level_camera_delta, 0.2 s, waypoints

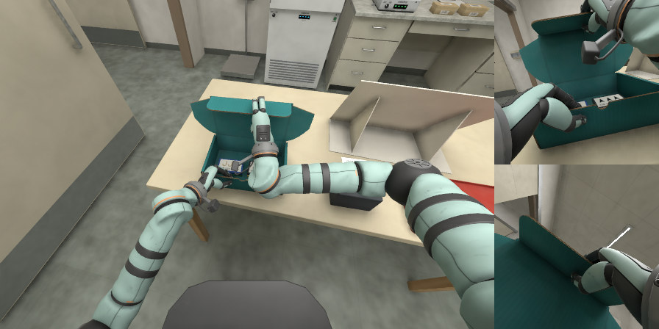R 24 327 430, -8 20 98, 2 -98 21, 0, tips 15 46 97, 17 59 105, 3 59 106. L -54 491 305, 62 74 26, 8 28 -96, 0, tips 13 -32 104, 17 -42 104, 4 -43 105. Base. Head 0 45. Camera 1334, 0 80 59, 100 0 0

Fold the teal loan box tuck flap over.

R501507503498500500524t498474507i500500501m500500499 L500500501500500500500t505475487i498516491m500510495 B500500500
